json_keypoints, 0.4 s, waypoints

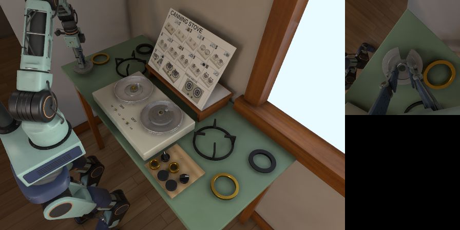R 342 463 66, 1 0 -100, 59 81 1, 25. Base. Camera 28 -707 895, 42 51 -75, 78 -62 1
{"arm": {"points": [341.2, 463.0, 186.4, 328.6, 445.2, 66.2, 355.4, 481.8, 66.5]}, "base": [0.0, 0.0, 0.000]}

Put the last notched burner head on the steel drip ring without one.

{"arm": {"points": [374.2, 357.7, 218.7, 364.9, 354.2, 98.7, 383.9, 360.3, 98.7]}}
